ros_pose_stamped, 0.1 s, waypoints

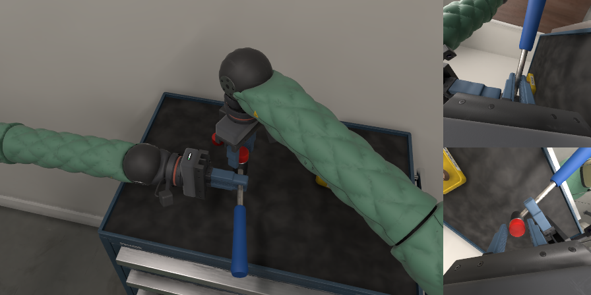R 680 -232 162, 0 0 -100, -96 27 0, 42. L 637 -250 125, 14 -99 0, 0 0 -100, 10. Camera 177 -386 817, 59 23 -77, 36 -93 0
right_pose: {position: {x: 0.6800, y: -0.2316, z: 0.1619}, orientation: {x: -0.604, y: 0.797, z: 0.000, w: 0.001}}
right_gripper: {position: 0.0423}
left_pose: {position: {x: 0.6369, y: -0.2498, z: 0.1250}, orientation: {x: -0.051, y: 0.706, z: -0.705, w: 0.051}}
left_gripper: {position: 0.0102}

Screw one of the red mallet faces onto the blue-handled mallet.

right_pose: {position: {x: 0.6802, y: -0.2308, z: 0.1629}, orientation: {x: -0.876, y: 0.482, z: 0.002, w: 0.002}}
left_pose: {position: {x: 0.6375, y: -0.2497, z: 0.1254}, orientation: {x: -0.055, y: 0.704, z: -0.706, w: 0.047}}
left_gripper: {position: 0.0003}
